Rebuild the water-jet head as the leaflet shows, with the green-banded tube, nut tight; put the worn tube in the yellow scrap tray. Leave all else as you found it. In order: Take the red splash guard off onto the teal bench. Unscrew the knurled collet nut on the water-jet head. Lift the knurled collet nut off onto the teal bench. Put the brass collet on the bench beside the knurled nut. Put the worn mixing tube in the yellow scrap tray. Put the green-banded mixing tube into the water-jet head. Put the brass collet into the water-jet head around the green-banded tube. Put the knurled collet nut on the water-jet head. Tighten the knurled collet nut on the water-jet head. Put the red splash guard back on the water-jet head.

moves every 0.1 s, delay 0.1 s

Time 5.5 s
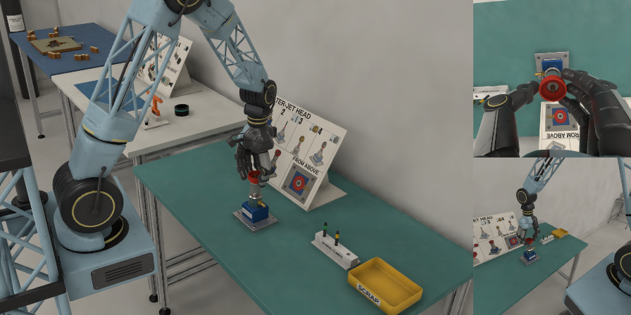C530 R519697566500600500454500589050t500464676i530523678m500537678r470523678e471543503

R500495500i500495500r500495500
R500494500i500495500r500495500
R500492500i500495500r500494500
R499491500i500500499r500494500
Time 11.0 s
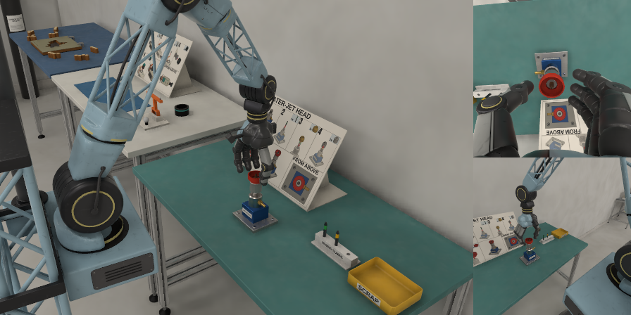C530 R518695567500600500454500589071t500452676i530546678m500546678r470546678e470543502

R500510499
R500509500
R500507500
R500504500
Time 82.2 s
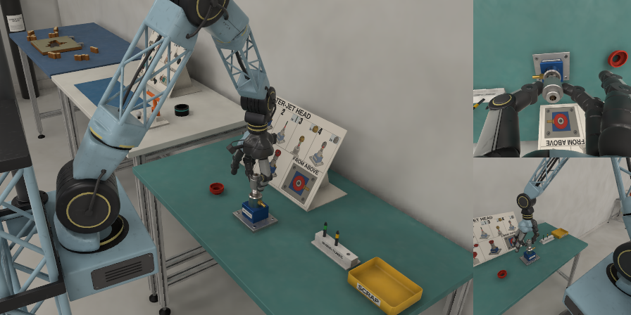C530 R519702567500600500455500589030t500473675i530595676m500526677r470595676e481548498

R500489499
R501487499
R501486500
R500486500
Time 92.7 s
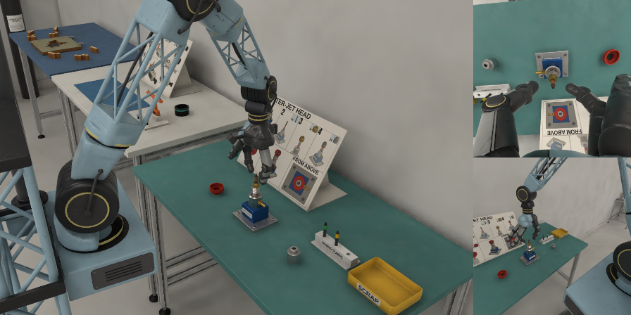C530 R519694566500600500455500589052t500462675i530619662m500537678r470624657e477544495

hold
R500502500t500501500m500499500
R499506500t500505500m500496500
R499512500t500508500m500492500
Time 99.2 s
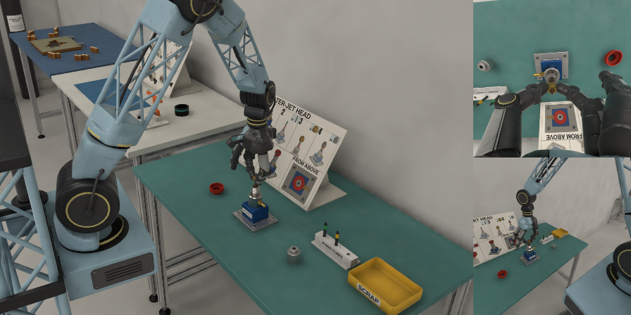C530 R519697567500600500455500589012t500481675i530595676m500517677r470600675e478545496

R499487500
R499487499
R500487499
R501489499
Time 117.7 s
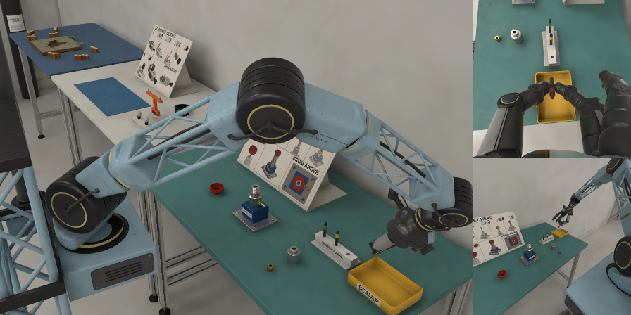C530 R599708486473582551589501546004t500485675i530595676m500512678r470594676e522590439

R499540503500501499500
R499532504
R499522502e506513496
R499514501
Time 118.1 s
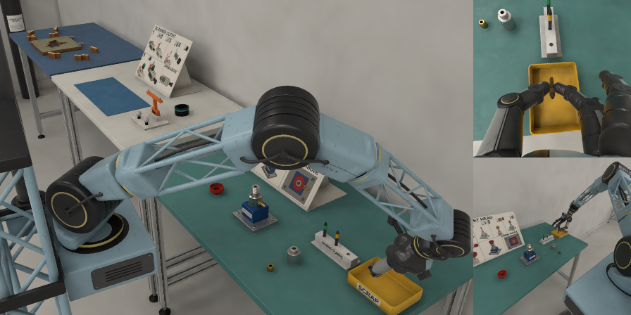C530 R599724487473582552589500545004t500485675i530595676m500512678r470594676e526598438

R499506500
hold
hold
hold
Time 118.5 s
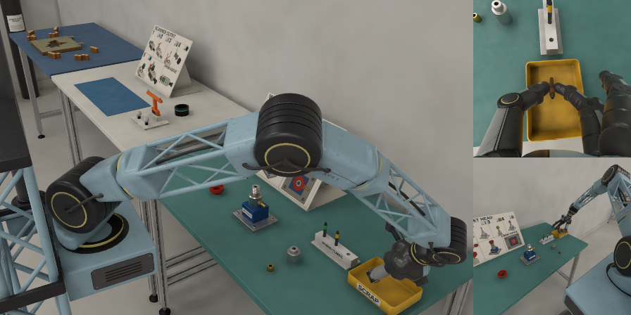C530 R599726487474582551589500545004t500485675i530595676m500512678r470594676e527599437

Rt500506497m500490496
R500500500t500502499m500496499
Rt500499500m500501500
hold
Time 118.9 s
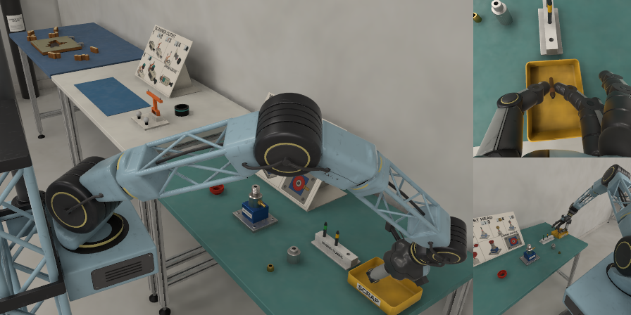C530 R599727487474582551589500545006t500484675i530595676m500513678r470594676e527599437

Rt500499500
Rt500499500m500500499
Rt500497500m500503500
Rt500492500i500510495m500508500r500510495
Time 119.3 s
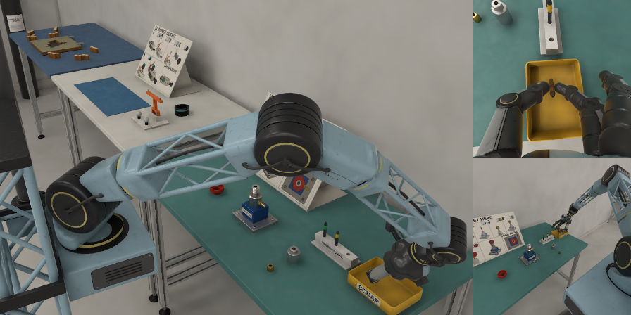C530 R599726487474582551589500545009t500482676i530595676m500515678r470594676e527599437

Rt500490500i500519489m500510500r500517491
Rt500490500i500520488m500510500r500517490
Ri500517488m500507500r500516490
Ri500511492r500513491
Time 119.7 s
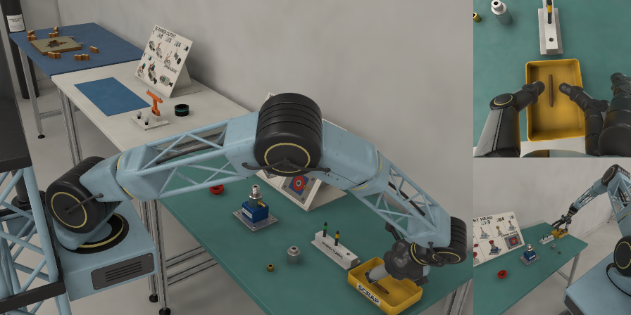C530 R599726487474582551589500545030t500472676i530616664m500526678r470614665e526599437

Ri500508494r500510492
hold
Rr500503497
Rr500502498
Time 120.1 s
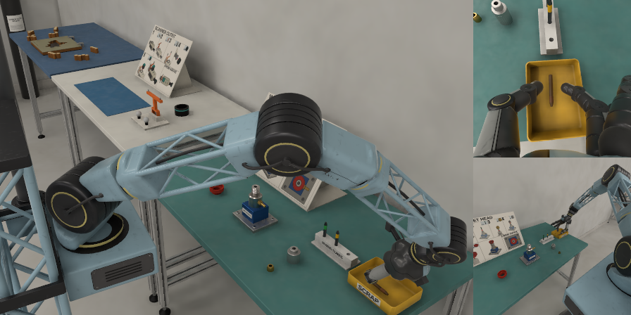C530 R599726487474582551589500545033t500471676i530624657m500528678r470624657e526599437

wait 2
R500494500i500500499
R499487501
R498477502496500498500i500502498
R496470504493500496500
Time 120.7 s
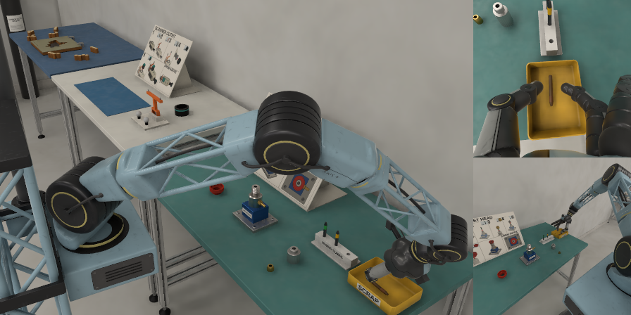C530 R599724487474582551589500545033t500471676i530621660m500528678r470624657e526597438

R492463511489500495500
R488462517487499494500
R483468526486499493500
R479477534486500493500
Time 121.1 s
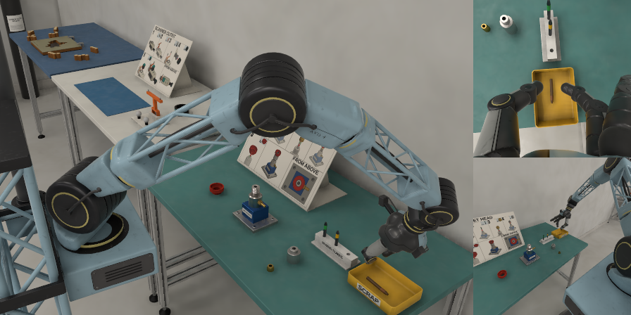C530 R596710491480590540589500545034t500471676i530623659m500528678r470624657e518580447

R477487539486500493500
R476494541486499494500
R475497541486499493500
R475497540486500493500e479479544
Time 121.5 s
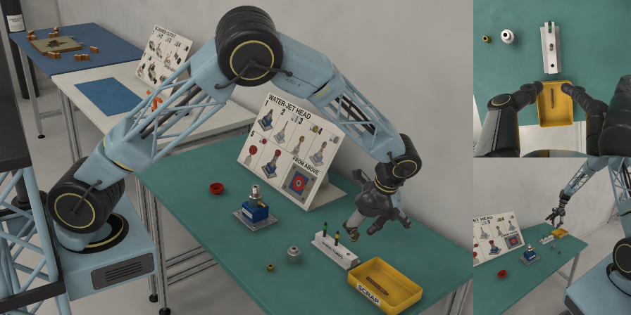C530 R586704508490598519589500545034t500471676i530623658m500528678r470625657e506563471

R475497540487500493500e483485533
R476499540488500494500e488491526
R476503540492499497500
R478506538
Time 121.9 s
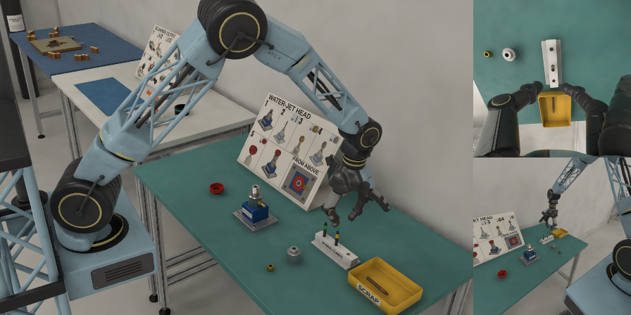C530 R577704524499600502589500545034t500471676i530623658m500528678r470625657e500558483

R482513528
R488518518500500500500
R494517509e507507505
R497513504
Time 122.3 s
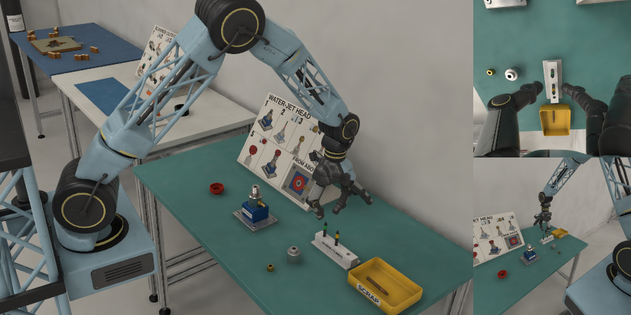C530 R570709535500600500589500545034t500471676i530623658m500528678r470624657e501560489

hold
R500502500
hold
hold
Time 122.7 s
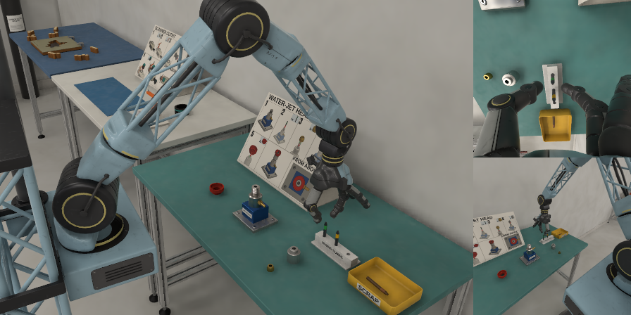C530 R570712535500600500589500545034t500471676i530623658m500528678r470625657e502561489

R501502499
R501504499
R500508499
R500511499
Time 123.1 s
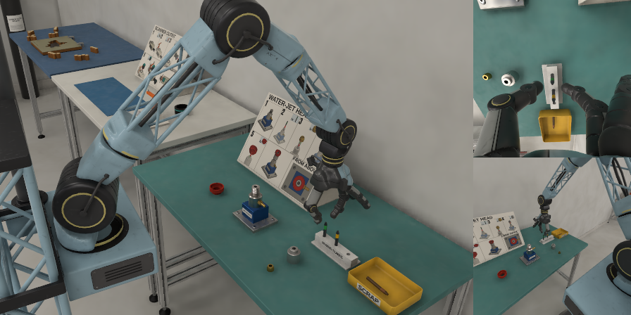C530 R570713535500600500589500546034t500471676i530623658m500528678r470625657e503562489

R500513499
R500514499
R500515500
R500514500
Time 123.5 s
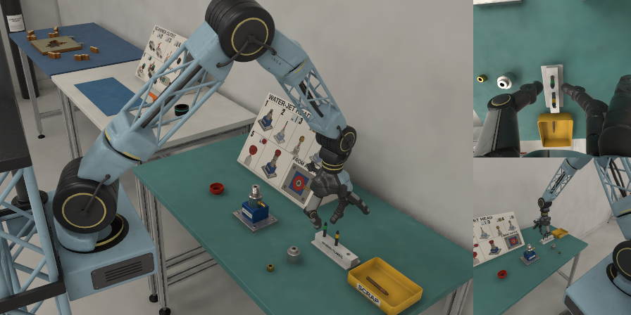C530 R570719534499600500589501546034t500471676i530623658m500528678r470625657e506564491

R501512500
R500510499
R500508500
R499505500
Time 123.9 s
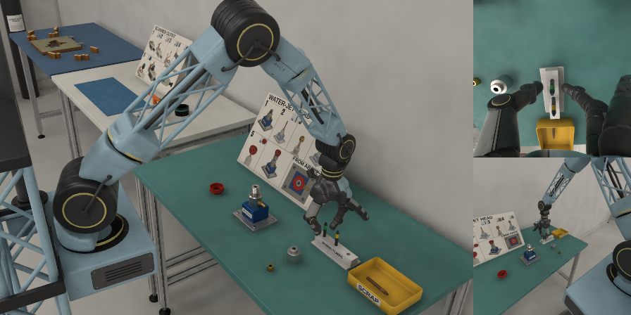C530 R570724534499600500589501546034t500471676i530623658m500528678r470624657e508567492

hold
hold
hold
hold
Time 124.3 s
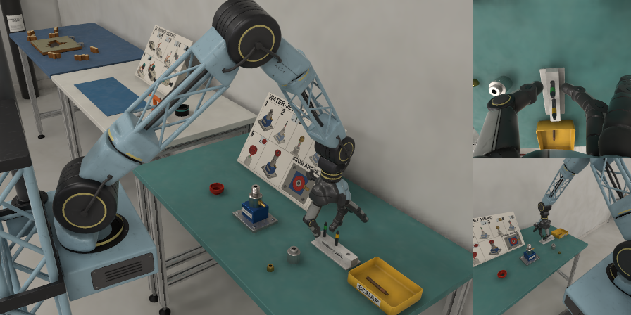C530 R570724534500600500589500546034t500471676i530623658m500528678r470625657e508567492

R501500501
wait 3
Rt500501500i500502498m500499500
Rt500505500m500495500
hold
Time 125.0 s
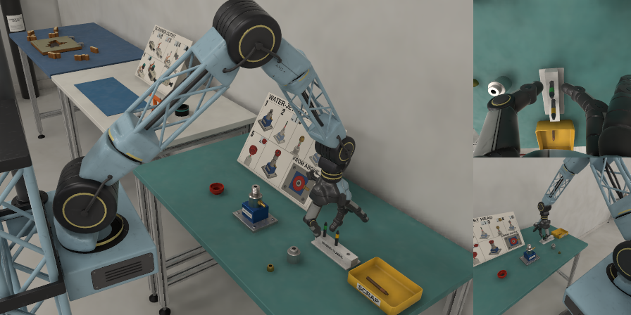C530 R570724535500600500589500546031t500472676i530623659m500526678r470625657e508567492

Rt500504500i500502498m500495500
Rt500504500m500495500
Rt500504500m500495500
Rt500504500m500495500
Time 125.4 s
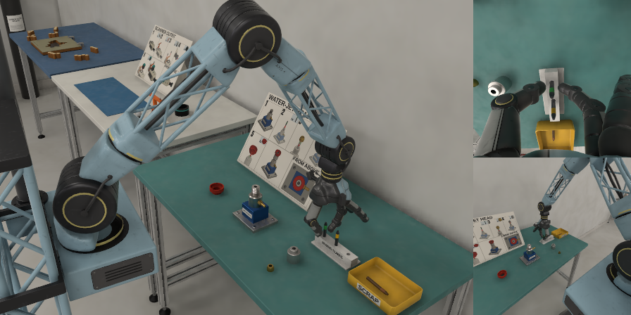C530 R570724535500600500589500546019t500477676i530622660m500520678r470625657e508567492

Rt500504500m500495500
Rt500504500m500495500
Rt500504500m500495500
Rt500504500m500495500
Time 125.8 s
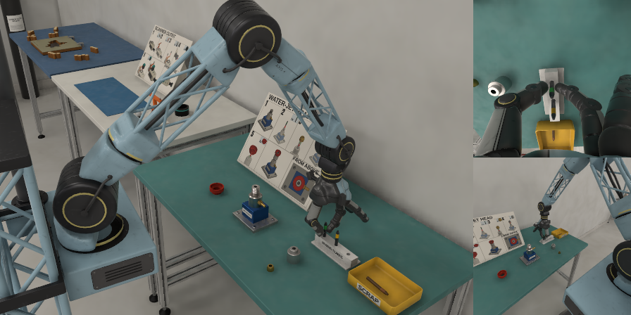C530 R570724535500600500589500546009t500482676i530622660m500514678r470625657e508567492

Rt500504500m500495500
Rt500501500m500498499
Rt500504498i500501499m500492496r500497503
Rt500507497i500497503m500487494r500493506
Rt500509496i500493506m500486493r500493506
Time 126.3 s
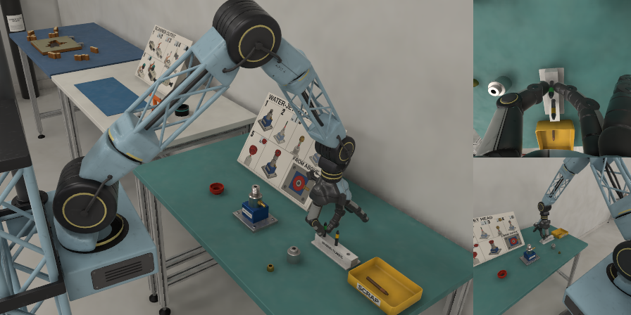C530 R570724535500600500589500546006t500483676i530621660m500512678r470624657e508567492

Ri500492506m500486494r500492506
Ri500492506r500492506
R500498500i500493505r500492506
R500497500i500493504r500492505
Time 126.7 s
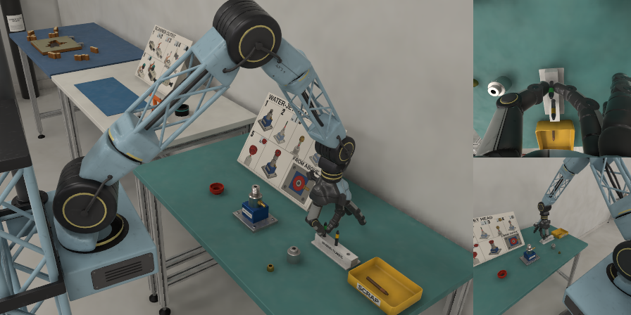C530 R570725535500600500589500546004t500484675i530612667m500511677r470613666e508567492

R500494500r500492505
R500492500i500496503r500492505
R500491500i500493504r500492505
R500490500i500495503r500493503
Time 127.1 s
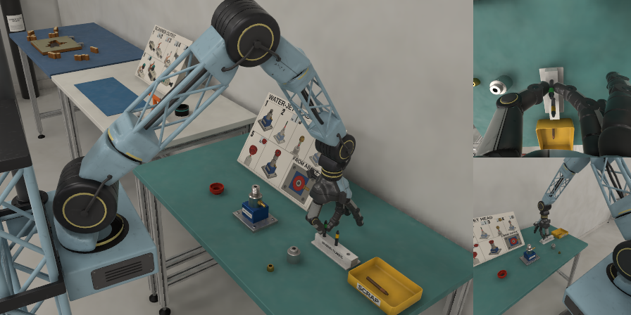C530 R570722535500600500589500546004t500484675i530606671m500511677r470603672e507566491

R499489500i500500499r500496502
R499488500i500500499r500497501
R499490500i500498501r500496501
R500492500i500494503r500497501
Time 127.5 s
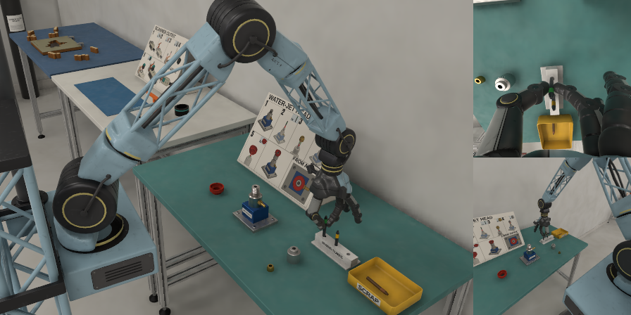C530 R570718535500600500589500545004t500484675i530601673m500511677r470597675e505563490

R500494500
R501496500
hold
Ri500498501
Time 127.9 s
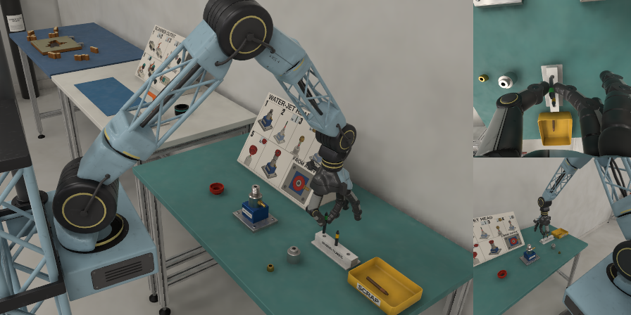C530 R570715535500600500589500546004t500484675i530596676m500511677r470595676e504563490

hold
hold
R499494500
R498488501
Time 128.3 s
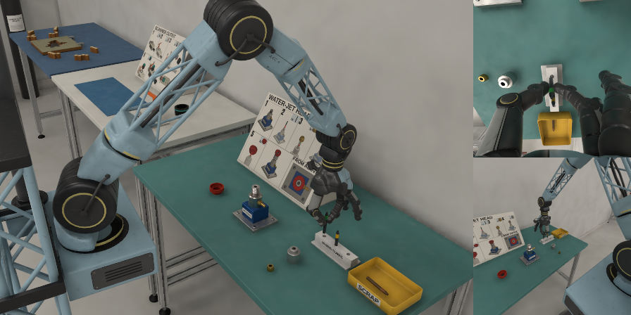C530 R570716535500600500589500546004t500484675i530595677m500511677r470595676e504563490

R497480502
R496474502
R494469503
R490466505
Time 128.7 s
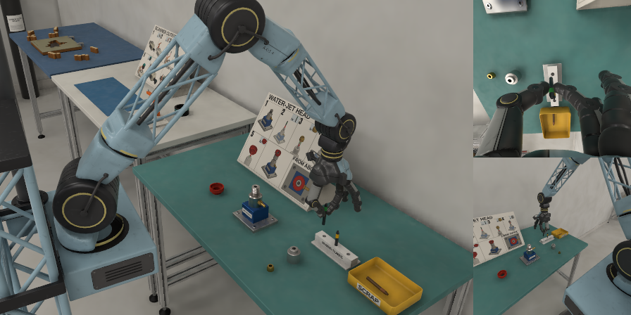C530 R568705536500600500589500546004t500484675i530595677m500511677r470595676e498557489

R486466509e478483496
R481468512
R476473514
R472478516
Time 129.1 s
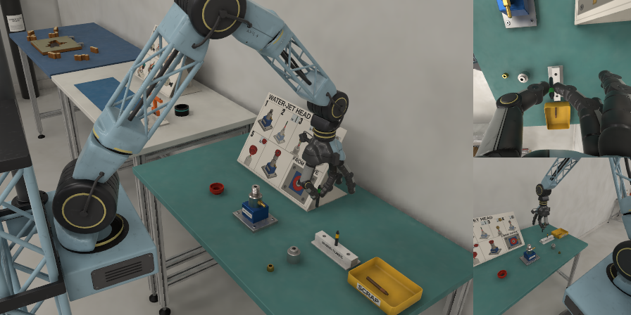C530 R561692540500600500589500546004t500484675i530595677m500511677r470595676e487549488

R471484519
R469489520
R469493520
R468495519
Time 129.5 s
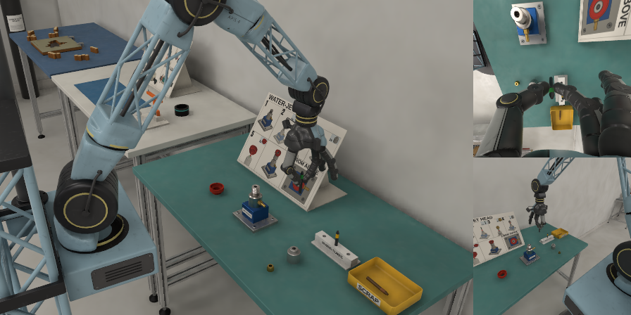C530 R548687548500600500589500546004t500484675i530595677m500511677r470595676e479545491

R468495519
R467496519
R467495519
R467496519
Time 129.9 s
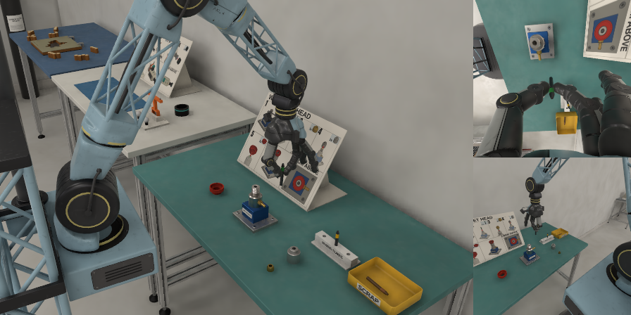C530 R534685556500600500589500545004t500484675i530595677m500511677r470595676e472541493

R467499519
R468503519
R474508517
R481511512
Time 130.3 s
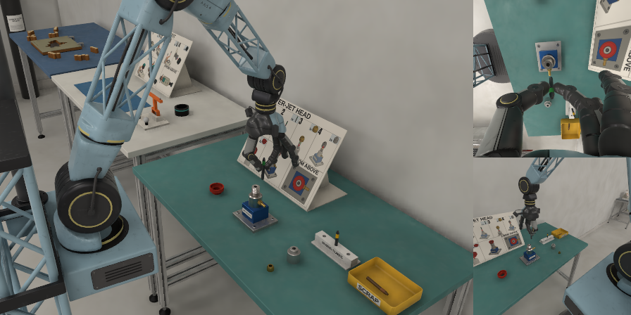C530 R523685563500600500589500546004t500484675i530595677m500511677r470595676e467540496

R489512507
R495510503
hold
hold
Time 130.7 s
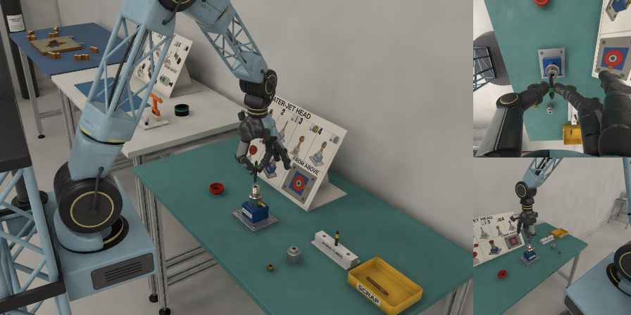C530 R519690566500600500589500546004t500484675i530595677m500511677r470595676e468541499

hold
hold
R500502500501500499500e503500498
R500504499
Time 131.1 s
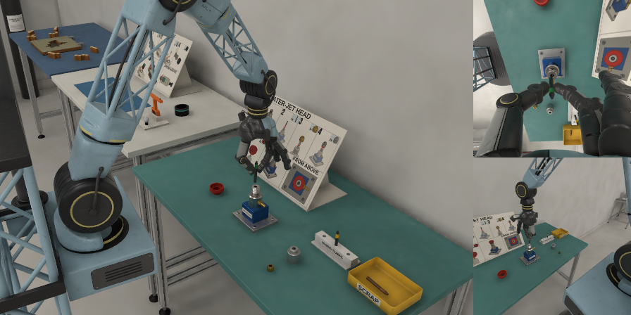C530 R519690566500600501589500546004t500484675i530595677m500511677r470595676e469541499

R500505499501500499500
R501505500501500499500
R500504501501500498500
R500503500
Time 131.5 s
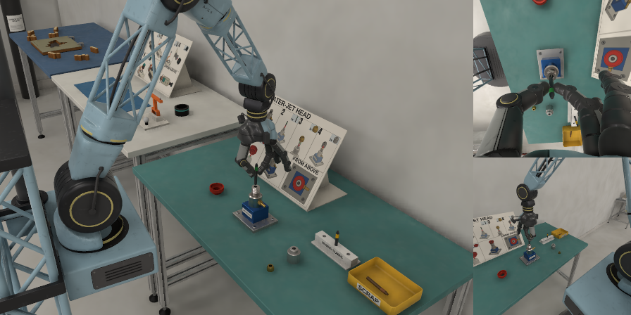C530 R519693566502600502589498545004t500484675i530595677m500511677r470595676e469541499

R500502500
hold
R500501499
hold
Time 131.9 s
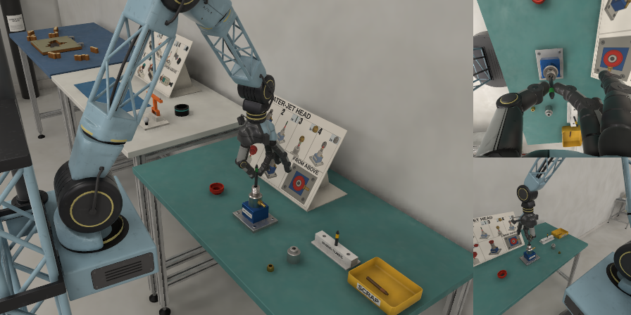C530 R519693566502600502589497545004t500484675i530595677m500511677r470595676e469541499

R500500500
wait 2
R500500501
hold
R500501501
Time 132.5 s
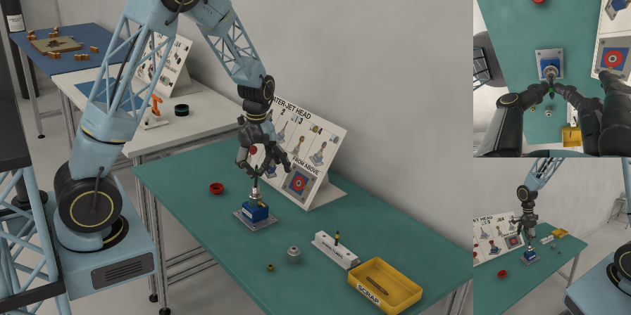C530 R519693567502600502589497545004t500484675i530595677m500511677r470595676e470542499

R500502500
R500503500
R500503500
R500502500
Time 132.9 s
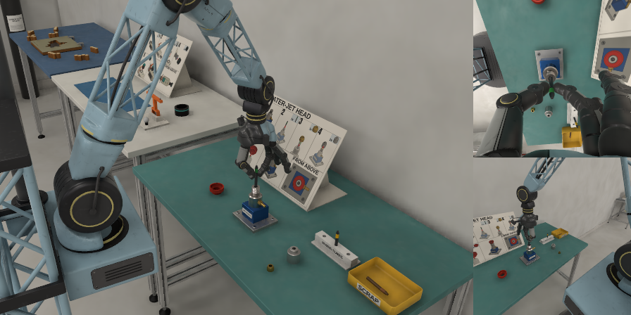C530 R519694567502600502589497545004t500484675i530595677m500511677r470595676e470542500

R500502499
R500503499
R500503500
R500503500
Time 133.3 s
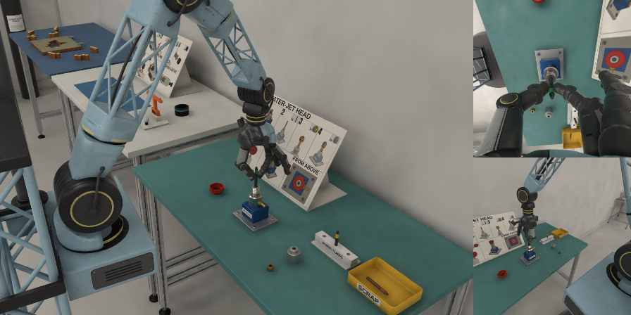C530 R519696566502600502589497545004t500484675i530595677m500511677r470595676e471542500

R500503500
hold
hold
hold
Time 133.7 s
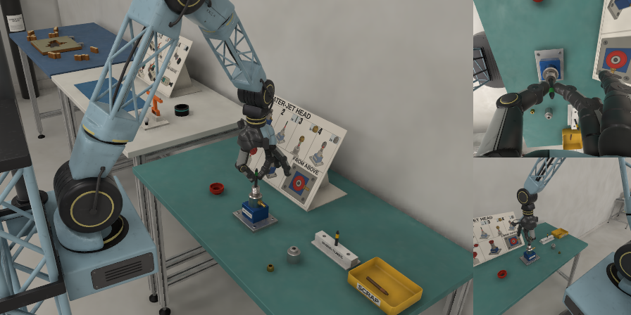C530 R519697567502600502589497545004t500484675i530595677m500511677r470595676e472543501

R500501499
R500504499
R499505499
R499505500
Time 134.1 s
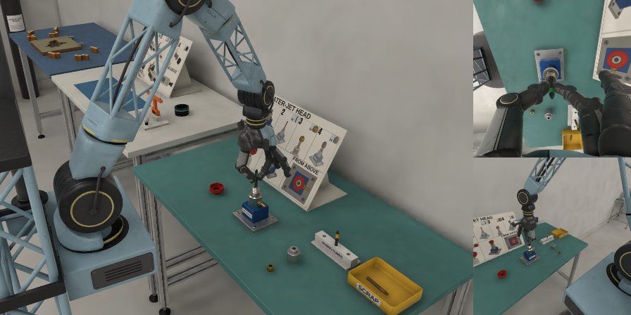C530 R519698566502600502589497545004t500484675i530595677m500511677r470595676e472543501

R499505500
R500506500
R500505500
R500504500
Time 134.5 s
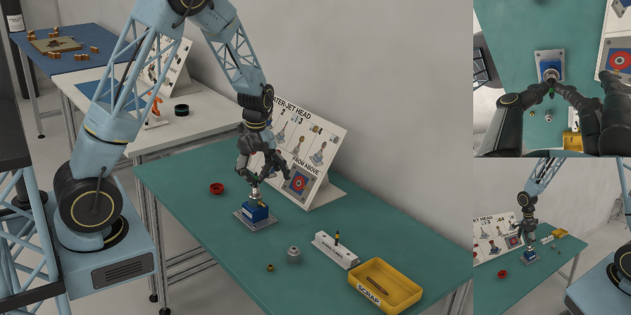C530 R519701566502600502589497545004t500484675i530595677m500511677r470595676e473544502

R500503500
R500502500
R500502500
hold
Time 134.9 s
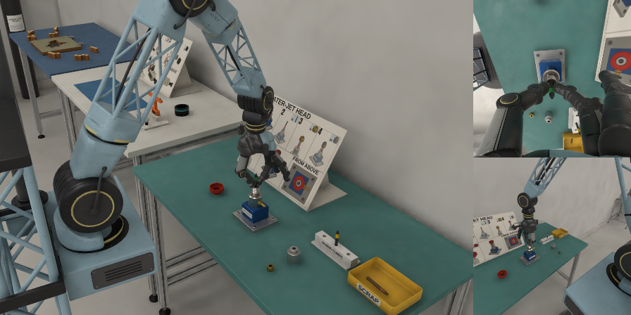C530 R519702566502600502589497545004t500484675i530595677m500511677r470595676e474545503

R500501500
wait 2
Rt500506497m500490496
Rt500502499m500497499
Rt500499500m500501500
hold
Rt500499500
Rt500499500m500501500
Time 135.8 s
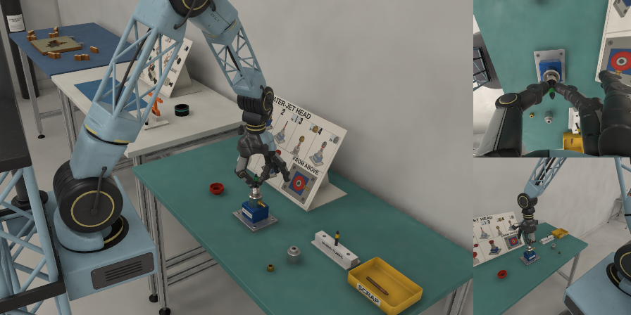C530 R519702566502600502589497545007t500483675i530595677m500513678r470595676e474545503

Rt500497500m500503500
Rt500492500i500510495m500509500r500510495
Rt500489501i500517491m500511500r500519489
Rt500488501i500517490m500512500r500520488
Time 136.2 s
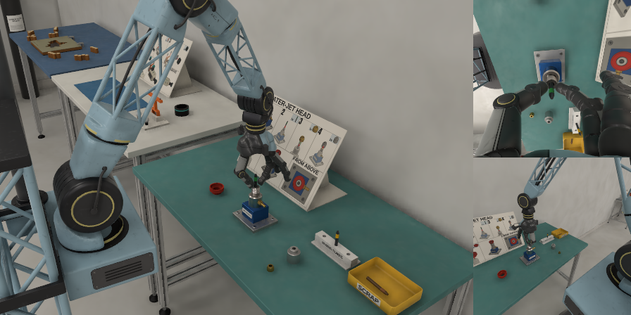C530 R519702566502600502589497545017t500478675i530600674m500519678r470601673e474545503

Rt500493500i500513491r500517488
Ri500510492r500511492
Rt500499500i500511491r500508494
hold
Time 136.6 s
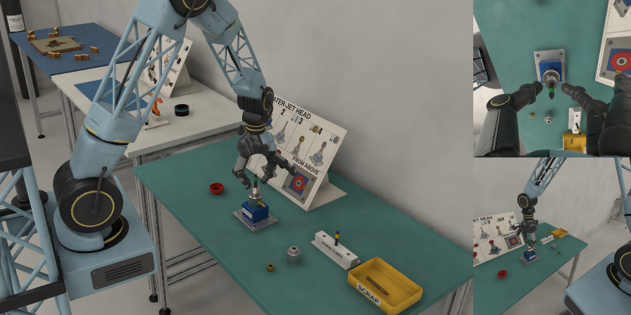C530 R519702566502600502589497545035t500469676i530620661m500528678r470623659e474545503

hold
R501495500i500502498
R501489500
R500482500
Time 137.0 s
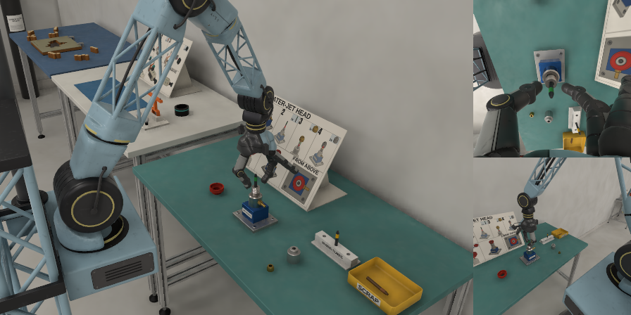C530 R519701566502600502589497545036t500469676i530624657m500529678r470624657e474545503

R499476500r500500499
R500471497500496500500
R502469491500491500500r500501499
R503474481499486500500
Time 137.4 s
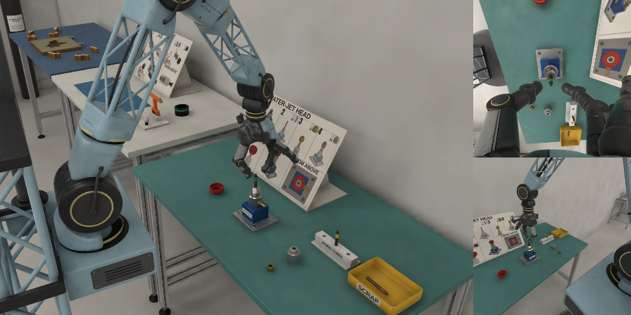C530 R519689565503600502586496551036t500469676i530625657m500529678r470624657e466540496

R505480474499483500500
R506490469499481501500
R506497466499481501500
R505502465499481501500
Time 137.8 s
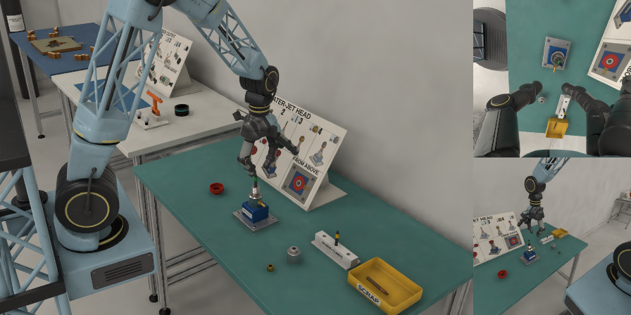C530 R521683553502600502570497572036t500469676i530625657m500529678r470625657e462536488

R504504465499481501500
R504504464499481500500
R504505464499481500500
R504505464499481500500
